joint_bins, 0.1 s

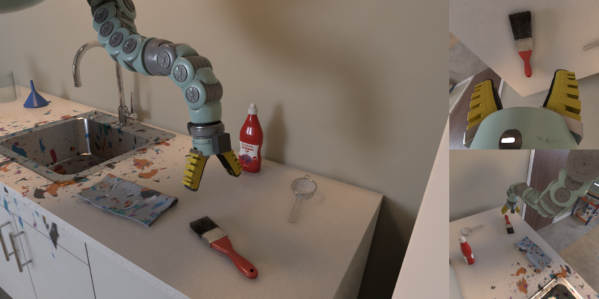R joints 67 9 21 15 33 -27 22, 185 -418 165, -6 -20 -98, 94 -34 1, 77. Torso joints 942. Camera -323 -785 520, 76 51 -41, 57 -82 2

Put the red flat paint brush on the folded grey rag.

128 128 128 127 128 129 128 222 128
